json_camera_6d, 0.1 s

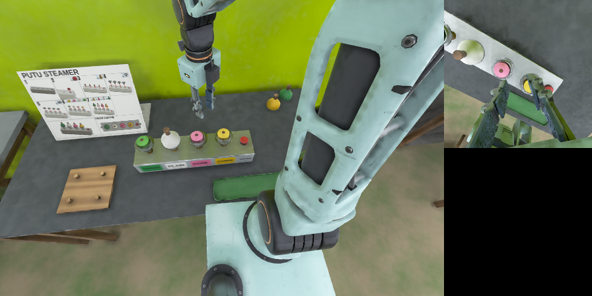R -56 -132 591, -1 50 87, 62 -68 39, 38. Base. Head -4 60. Camera 1530, 0 -50 -87
{"arm": {"position": [-0.056, -0.132, 0.591], "rotation": [-0.782, -0.546, 0.301, 0.624, -0.675, 0.393], "gripper": 0.038}, "base": [0.000, 0.000, 0.000], "head": [-0.078, 1.050]}

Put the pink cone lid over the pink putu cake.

{"arm": {"position": [0.005, -0.149, 0.601], "rotation": [-0.781, -0.543, 0.309, 0.625, -0.677, 0.390], "gripper": 0.038}, "base": [0.000, 0.000, 0.000], "head": [-0.078, 1.050]}
